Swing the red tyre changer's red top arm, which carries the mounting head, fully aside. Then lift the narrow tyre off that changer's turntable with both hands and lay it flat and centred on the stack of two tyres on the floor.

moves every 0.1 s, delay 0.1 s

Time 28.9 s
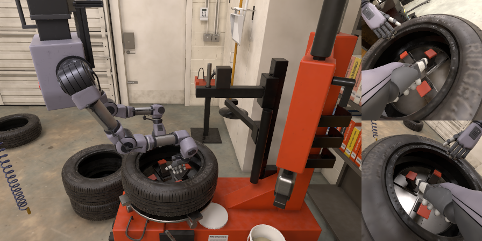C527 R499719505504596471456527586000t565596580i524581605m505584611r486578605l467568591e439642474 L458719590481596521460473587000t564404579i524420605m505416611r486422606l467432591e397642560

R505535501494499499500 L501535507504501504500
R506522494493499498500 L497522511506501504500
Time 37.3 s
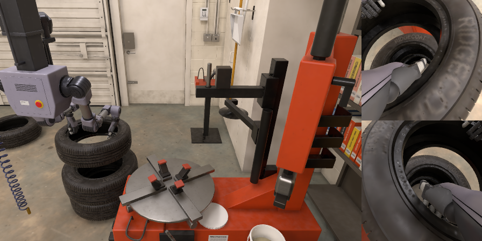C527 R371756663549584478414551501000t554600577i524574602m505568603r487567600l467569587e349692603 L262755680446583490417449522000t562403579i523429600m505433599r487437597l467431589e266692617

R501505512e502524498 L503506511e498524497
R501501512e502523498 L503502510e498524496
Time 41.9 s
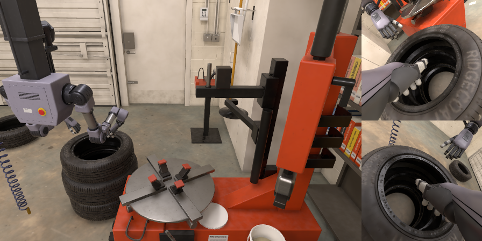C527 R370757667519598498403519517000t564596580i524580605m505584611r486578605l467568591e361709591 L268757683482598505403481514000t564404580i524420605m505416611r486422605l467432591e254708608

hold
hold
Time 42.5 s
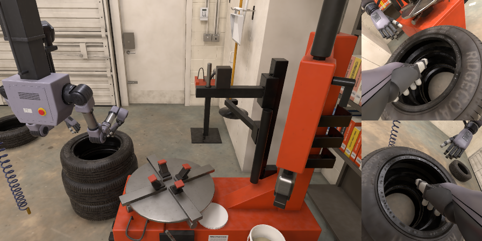C527 R370756667519598498403519517000t564596580i524580605m505584611r486578605l467568591e361709592 L268756683482598504403481514000t564404580i524420605m505416611r486422605l467432591e254708609

hold
hold
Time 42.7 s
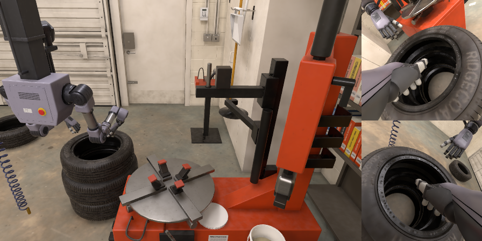C527 R370756667519598498403519517000t564596580i524580605m505584611r486578605l467568591e361709592 L268756683482598504403481514000t564404580i524420605m505416611r486422605l467432591e254708609

done
